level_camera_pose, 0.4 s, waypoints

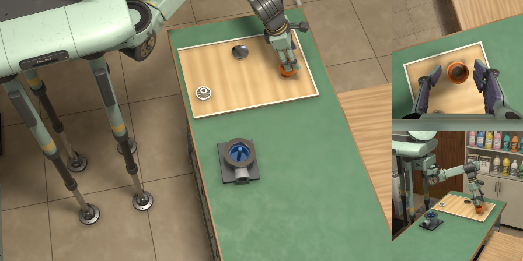R 287 1321 953, 42 91 -3, -9 0 -100, 69. Camera 1423, -1 89 46, 100 1 0
R572830488542591497491500400069

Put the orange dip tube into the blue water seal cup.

R571837488501600500491500400069
